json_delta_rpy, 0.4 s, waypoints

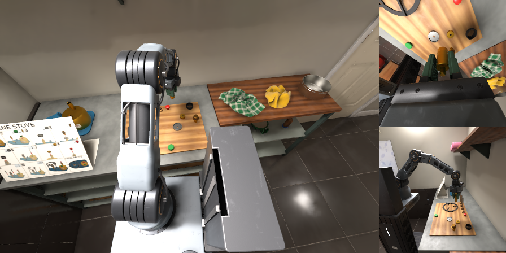R 7 -534 250, 0 0 -100, -36 -93 0, 24. Base. Head -92 55. Camera -63 94 831, -2 -57 -82, -100 4 0

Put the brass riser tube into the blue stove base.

{"arm": {"position": {"x": 0.4, "y": 0.0, "z": 0.5}, "grip": 0.20}, "base": {"forward": 3.3, "left": 0.1, "turn_left": 0.5}}
